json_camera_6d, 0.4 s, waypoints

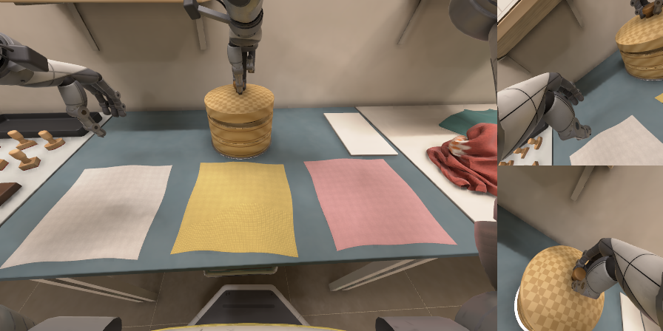R -24 -218 455, -1 69 72, 0 -72 69, 13, tips 16 35 134, 26 67 135, 7 61 135, -11 46 60. L -317 -103 378, 0 62 79, 0 79 -62, 55, tips 13 -15 134, 24 -86 136, 7 -86 135, -11 -87 131. Base. Head 0 46. Camera 1155, 0 -69 -72
{"right": {"position": [-0.024, -0.218, 0.455], "rotation": [-1.000, -0.005, -0.006, 0.000, -0.721, 0.693], "gripper": 0.013, "thumb": [0.016, 0.035, 0.134], "index": [0.026, 0.067, 0.135], "middle": [0.007, 0.061, 0.135], "ring": [-0.011, 0.046, 0.060]}, "left": {"position": [-0.317, -0.103, 0.378], "rotation": [1.000, 0.001, -0.001, -0.002, 0.787, -0.617], "gripper": 0.055, "thumb": [0.013, -0.015, 0.134], "index": [0.024, -0.086, 0.136], "middle": [0.007, -0.086, 0.135], "ring": [-0.011, -0.087, 0.131]}, "base": [0.000, 0.000, 0.000], "head": [0.000, 0.800]}

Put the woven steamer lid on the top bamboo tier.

{"right": {"position": [-0.023, -0.209, 0.464], "rotation": [-1.000, -0.013, -0.013, 0.000, -0.719, 0.695], "gripper": 0.000, "thumb": [0.012, 0.057, 0.126], "index": [0.023, 0.053, 0.131], "middle": [0.007, 0.052, 0.130], "ring": [-0.011, 0.045, 0.061]}, "left": {"position": [-0.317, -0.103, 0.378], "rotation": [1.000, 0.002, -0.001, -0.002, 0.787, -0.617], "gripper": 0.055, "thumb": [0.012, -0.014, 0.134], "index": [0.024, -0.086, 0.136], "middle": [0.007, -0.086, 0.135], "ring": [-0.011, -0.086, 0.131]}, "base": [0.000, 0.000, 0.000], "head": [0.000, 0.800]}
